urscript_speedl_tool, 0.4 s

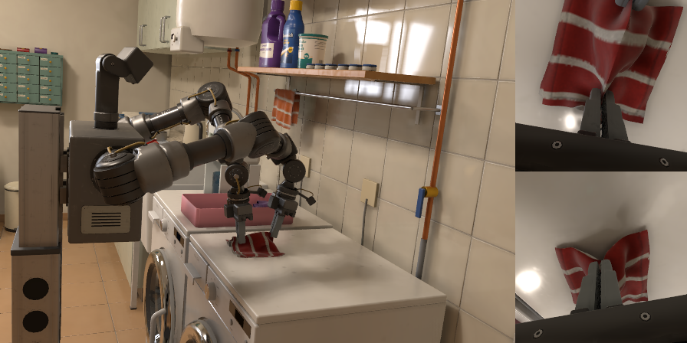R 91 473 1526, -22 97 -8, 35 0 -94, 3. L -10 489 1490, 13 99 4, 35 0 -94, 4. Base. Camera 1375, 2 18 98, 100 -8 0

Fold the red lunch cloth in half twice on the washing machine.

speedl(in_tool([-0.010, -0.001, -0.029, 0.02, 0.06, -0.01]), a=5) # right
rq_move(255) # right
speedl(in_tool([0.002, 0.001, -0.051, 0.01, 0.03, 0.00]), a=5) # left
rq_move(242) # left
set_base([0.000, 0.000, 0.000])
